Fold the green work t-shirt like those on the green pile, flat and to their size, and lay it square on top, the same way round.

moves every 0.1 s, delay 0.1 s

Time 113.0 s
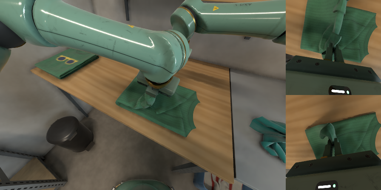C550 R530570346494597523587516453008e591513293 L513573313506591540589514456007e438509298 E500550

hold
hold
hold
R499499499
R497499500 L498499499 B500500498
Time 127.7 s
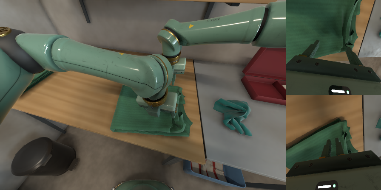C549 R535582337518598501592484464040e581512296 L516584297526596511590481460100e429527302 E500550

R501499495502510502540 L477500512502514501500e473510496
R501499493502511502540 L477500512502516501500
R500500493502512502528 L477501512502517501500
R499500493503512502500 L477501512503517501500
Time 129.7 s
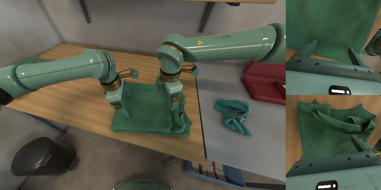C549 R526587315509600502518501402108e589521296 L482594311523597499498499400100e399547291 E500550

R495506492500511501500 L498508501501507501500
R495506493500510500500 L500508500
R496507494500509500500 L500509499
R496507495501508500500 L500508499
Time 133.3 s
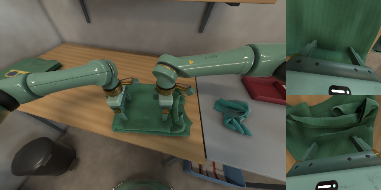C549 R523598311509600501490502401108e589529298 L481601311522597498492500400100e399552291 E500550

R508500496 L500504500
R509500495
R510500495
R510500495
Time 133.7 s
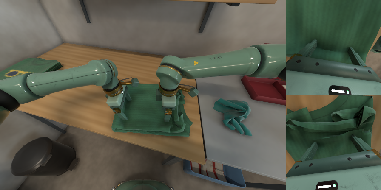C549 R527598309509600501490502401108e592529296 L481601311522597498492500400100e399552291 E500550

R510500496
R509500496
R509500496
R510501495
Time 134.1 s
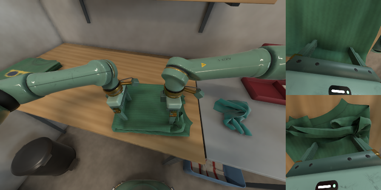C549 R531598307509600501490502401108e596529295 L481601311522597498492500400100e399552291 E500550

R510501495
R509500495
R509500495
R510501496
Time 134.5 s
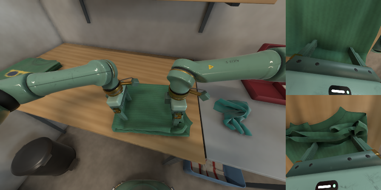C549 R535598305509600501490502401108e600529292 L481601311522597498492500400100e399552291 E500550

R510501496
R510501495
R510500495
R509500495
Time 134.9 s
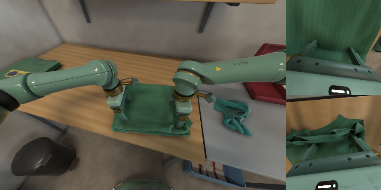C549 R539598303509600501490502401108e604529290 L481601311522597498492500400100e399552291 E500550

R509501496
R509501495
R510501495
R510500495
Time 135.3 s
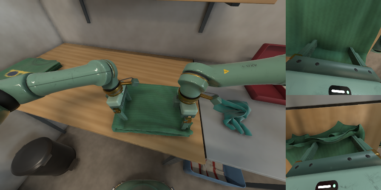C549 R542598302509600501490502401108e608529287 L481601311522597498492500400100e399552291 E500550

R510500495
R510501495
R510501495
R510500496
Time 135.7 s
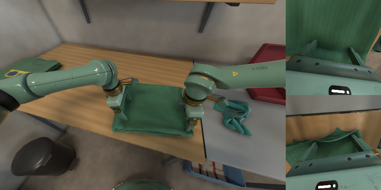C549 R547599299509600501490501401108e611529284 L481601311522597498492500400100e399552291 E500550

R509500496
R508499496
R508496496
R508494497
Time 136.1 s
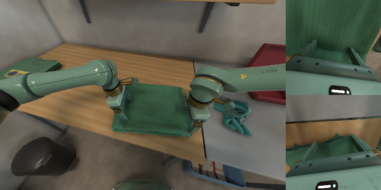C549 R550598298509600501490502401108e615528281 L481601311522597498492500400100e399552291 E500550

R506494497
R505494498500500500500
R504495499
R503496499
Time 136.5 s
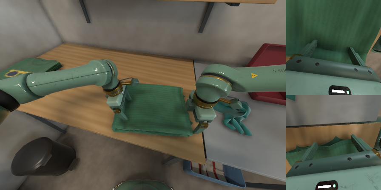C549 R553596297509600501490502401108e617527279 L481601311522597498492500400100e399552291 E500550

hold
hold
hold
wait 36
R499497501
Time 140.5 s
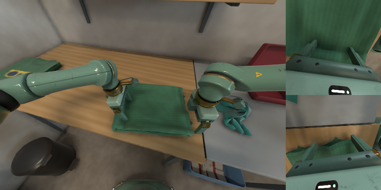C549 R553595296509600501490502401108e617527278 L481601311522597498492500400100e399552291 E500550

R497495502
R495492504
R493490506
R490491508
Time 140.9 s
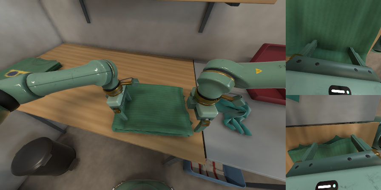C549 R552592298509600501490502401108e616525280 L481601311522597498492500400100e399552291 E500550

R487493510
R482496513
R477499516
R472501519
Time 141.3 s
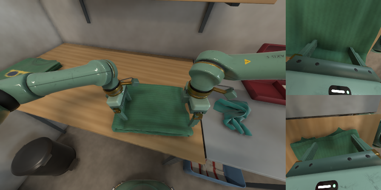C549 R544590303509600501490502401108e608524286 L481601311522597498492500400100e399552291 E500550

R470501521
R472502519
R476503516
R482506513
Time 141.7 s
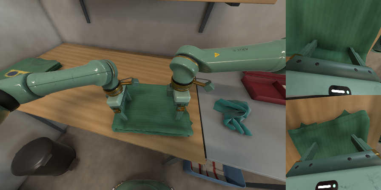C549 R533591311509600500490501401108e597525293 L481601311522597498492500400100e399552291 E500550

R487508510
R491511506
R494513504
R497512502
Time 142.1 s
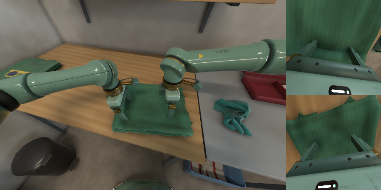C549 R529596314509600501490502401108e592527296 L481601311522597498492500400100e399552291 E500550

R499510500
R500507500
R500505500
hold
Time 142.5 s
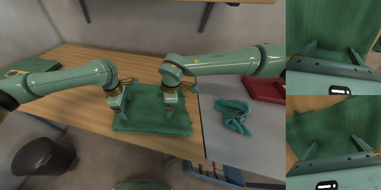C549 R528599314509600501490502401108e592529297 L481601311522597498492500400100e399552291 E500550

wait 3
R500502500
L500503500
R499502500500501500500 L499503502500502500500
R498502499500503500500 L498503504500504500500
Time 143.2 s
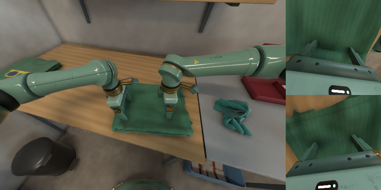C549 R528599314509600501490502401108e592530297 L481601311522597498491500400100e399552291 E500550

R497502498500506500500 L497503507501505500500
R496501497500508500500 L496503510501507500500
R494501496500510500500 L494503513500510500500
R493502495500511500500 L494503515500512500500
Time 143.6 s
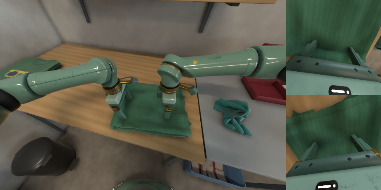C549 R527599314509600500481502402108e591530297 L480601314522597496483500401100e400552291 E500550

R492501495500513500500 L494503517501513500500
R491501495499514500500 L494503518501514501500
R490501495499514500500 L494503518500514501500
R490501495500514500500 L495503519500514500500
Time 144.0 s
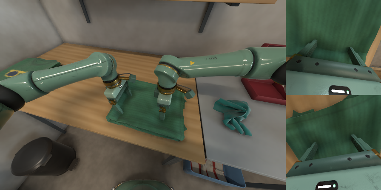C549 R523599312509600498464502407108e588532298 L477601321521597492465500406100e403553292 E500550

R490501495500514500500 L496503518501514500500
R489501495500514500500 L497503518501514500500
R489501496500514500500 L498503518501514500500
R489501496500514500500 L498503518501514500500
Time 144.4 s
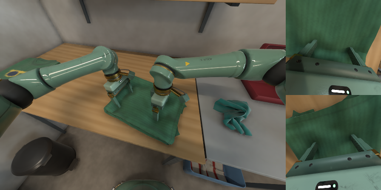C549 R519599310509600497446502416108e585534300 L476601329519597488447500415100e407553295 E500550

R488501496499515501500 L499503517501514501500
R487501497499515500500 L500503517501514501500
R487501497500514500500 L500503517500514500500
R487501498500514500500 L500503517500514500500
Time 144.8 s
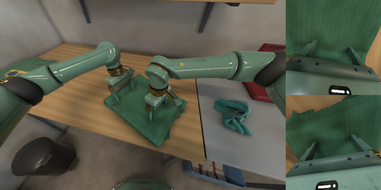C549 R514599310508600495430502428108e582536301 L476601336516597484431500427100e414553298 E500550

R487501498500514500500 L501502516501514500500
R487501498500514500500 L503503515501514500500
R487501498500513500500 L503503514501513500500
R488501499500513501500 L503502513501512500500
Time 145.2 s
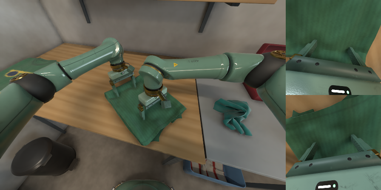C549 R509599309507600494418502443108e578538302 L476601342513597481418500442100e423552300 E500550

R489501499500511501500 L503502512501511501500
R491501500500509500500 L503502510501509501500
R493501500500507500500 L503502506500507500500
R495501500500505500500 L501503504500505500500
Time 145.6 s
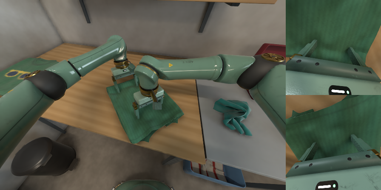C549 R505599309505600493410502456108e575540302 L477601347510597480411499454100e430551302 E500550

R497501499 L501503502
L500502501501501500500
hold
L500503500
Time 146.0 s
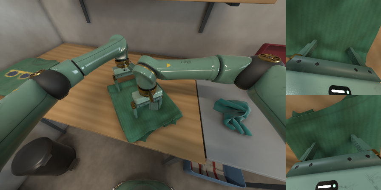C549 R504599309505600493409502459108e574540302 L478601348509597479409500458100e431551302 E500550

hold
hold
R499501500499501500500 L501502500500501500500
R498501499499503500500 L502502501500503500500
R497501498500505500500 L503503502500505500500
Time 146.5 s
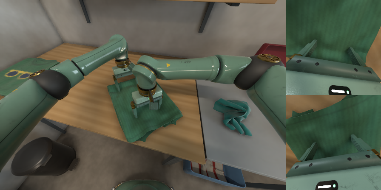C549 R504599309505600492408502460108e574540302 L478601348509597480409500459100e432551302 E500550

R496501497500506500500 L504503502500506500500
R494501496500507500500 L506502502500507500500
R493501496500509500500 L507502501500509500500
R492501494500511501500 L509502501500511500500
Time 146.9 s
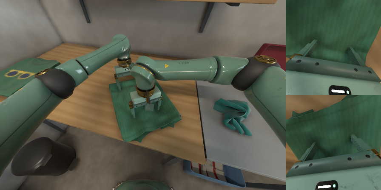C549 R502599308504600492405502470108e573541302 L480601349506597479405499468100e436550302 E500550

R491501493499511501500 L509502500500512500500
R491501492499511500500 L509502499500512500500
R490501491500512500500 L509502498500512500500
R490501491500512500500 L509502496500511500500
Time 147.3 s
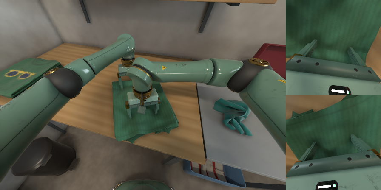C549 R498599305503600492401501486108e571544303 L484601349503597478401499484100e443550302 E500550

R489501491500512500500 L509503495500512500500
R489501491499512500500 L509503494500512500500
R489501490499511500500 L509503493499512500500
R489501490500511500500 L509503492499512500500
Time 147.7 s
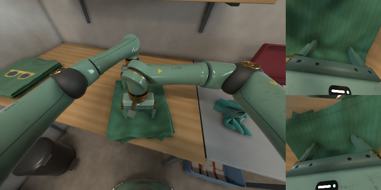C549 R494599302502600491400502502108e567546303 L487601347499597478400499501100e446550302 E500550

R489501489500512500500 L509503491500512500500
R489501489500512501500 L509503489500512500500
R489501489500511501500 L508503488499511500500
R490501488500509500500 L506503487499509500500
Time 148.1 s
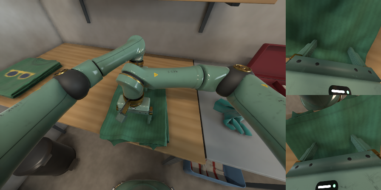C549 R490599298499600491402501518108e564548303 L491601344495597478401499517100e447551302 E500550

R491501487499506500500 L502503486499506500500
R492500486499504500500 L499503485499504500500
R493500486 L498503485500503500500
R494501487500502500500 L497503486
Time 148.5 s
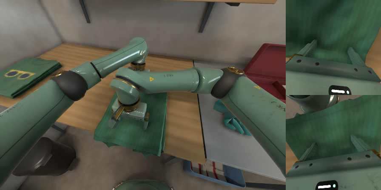C549 R487599293499600491403502525108e561550302 L491601339494598479403499524100e442552302 E500550

R495501487 L497503486499502500500
R496501488500501500500 L497503487
R496500490 L497503489
R497501492499501500500 L498503491499501500500
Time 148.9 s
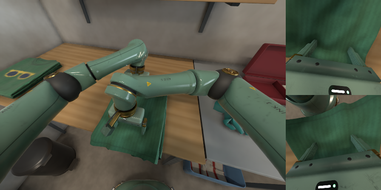C549 R485599288499600491404502527108e558551302 L490601334494598479403499525100e438553302 E500550

R498501494 L498503494
L499503496
hold
hold
hold
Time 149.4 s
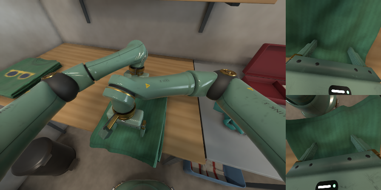C549 R484599287499600491404502527108e558551302 L490601333494598479404500526100e437553302 E500550

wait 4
R500499499 L500501498
R500498499 L500500498
R500496499 L500497499
R500494500 L499495499
R500492500 L500492499
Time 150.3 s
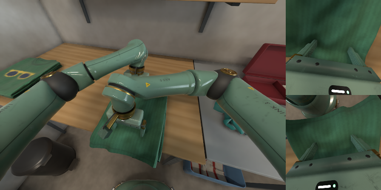C549 R484597287499600491404502527108e558550302 L490600333494597478404500526100e437552302 E500550

R501491500 L500490499
R501489500501500500500 L500488499501499500500
R502488500 L499487499502497500500
R503487501502500501500 L498486500506493500500
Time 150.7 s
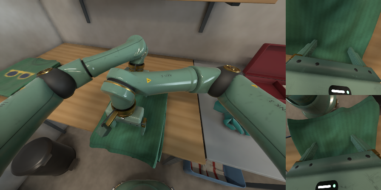C549 R485593287499600491404501527108e558547303 L489595333494598480403499524100e436549302 E500550

R506486501503500501500 L496485501510489499500
R508486501504500500500 L493484501512488499500
R510486501503500500500 L490484501512488499500
R511487502503500500500 L488485501511487499500
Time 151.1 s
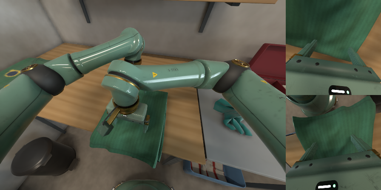C549 R488587288498600496404499527108e561543303 L487589333497600495400498508100e427546302 E500550

R512488502503500500500 L487487501511487499500
R513489502504500500500 L487489501512487499500
R514491502504500500500 L487491501512488499500
R514493502504501500500 L488494501510487497500
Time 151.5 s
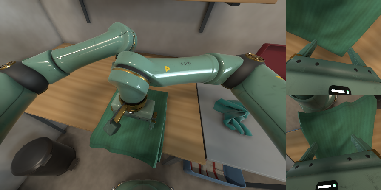C549 R493583289498600501404497527108e566539303 L481584334499599512401500489100e418543300 E500550

R513495503504501500500 L489496501509486495500
R513495504504501500500 L489497501509486494500
R514495504504501501500 L489496500509486494500
R514496503505501501500 L489496500509486493500e481508491
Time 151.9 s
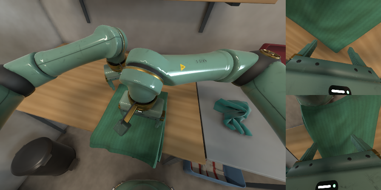C549 R499581290497600507404495529108e572537302 L477583334503597525405511470100e409544297 E500550

R515497504505501501500 L489496501509486493500
R515497504505501500500 L489497501509486493500
R516496505504502500500 L489497501510485493500
R516496505504502500500 L488497501510485493500
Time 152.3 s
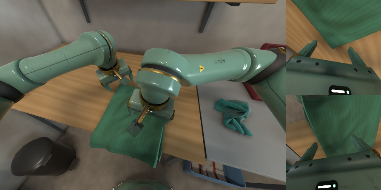C549 R505579292496599514405492530108e579535301 L472582334506592539415525453100e402547293 E500550

R517496505505501501500e518500495 L487497501509486494500
R517497506505501501500 L487497501509486494500
R518498506504501501500 L487498500509486493500
R518498506504501500500 L487498500509487493500
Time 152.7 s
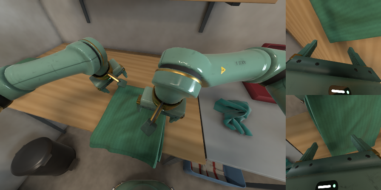C549 R513578295495598521406488531108e587535299 L466581335505585552430540441100e395549288 E500550

R517498505505501500500 L487498501508487494500
R515498505504501500500 L488498501507488495500
R514499504503501500500 L490498500507490496500
R512499504503501500500 L491498500506492496500
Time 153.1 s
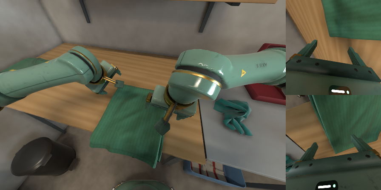C549 R519577297494596526406486531108e594534296 L462580335502578562444552436100e391550285 E500550

R510499503503501500500 L493498500505493497500
R507499502 L495499500503494497500
R505500502 L496500500502496498500
R503500501501500500500
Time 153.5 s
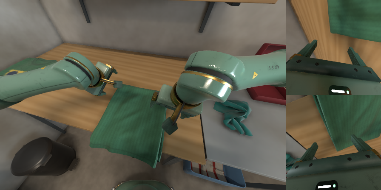C549 R522577298495596529406485532108e598534294 L459580335500575566452558434100e390551284 E500550

hold
hold
hold
hold
B494499501
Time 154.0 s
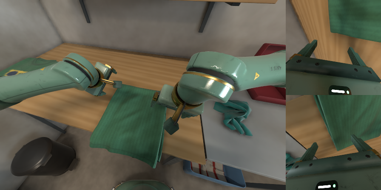C549 R523577298494595529406485532108e598534294 L459580335500575566452558434100e389551283 E500550

B483497504
B470495507
B459494509
B450492511
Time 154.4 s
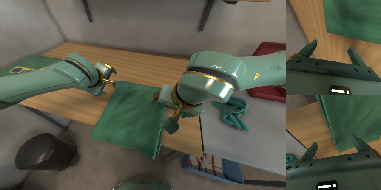C550 R523577298494595529406485532108e598534293 L459580335500575566452558434100e389551283 E500550

B443490513
B437489514
B433489515
B433489515
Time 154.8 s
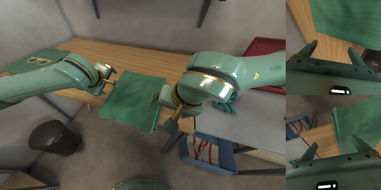C549 R523577298494595529406485532108e598534294 L459580335500575566452558434100e389551283 E500550

B436490514
B441490513
B448491512
B457493510
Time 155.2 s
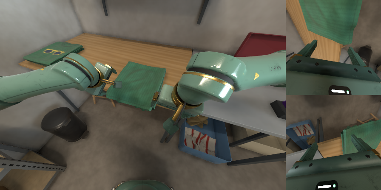C549 R523577298494595530406485532108e598534294 L459580335500575566452558434100e389551284 E500550

B468495507
B480497504
hold
hold
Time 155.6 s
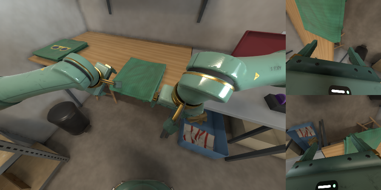C549 R523577298494595530406485532108e598534294 L459580335500575566452558434100e389551284 E500550

hold
hold
hold
hold
